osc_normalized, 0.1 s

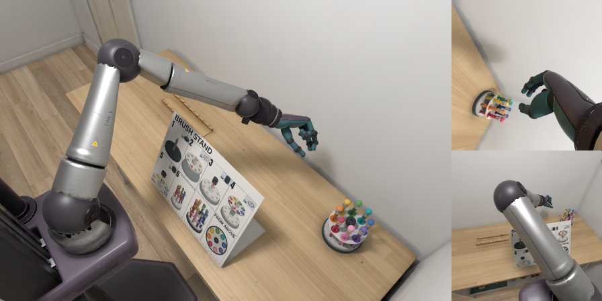R 682 -173 1080, -3 -82 -58, 100 -4 0, 22, tips 15 28 125, 24 65 125, 6 65 125, -10 40 66, -22 39 59. Base. Camera 114 -480 1836, 39 48 -79, 78 -63 0

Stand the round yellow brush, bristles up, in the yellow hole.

done
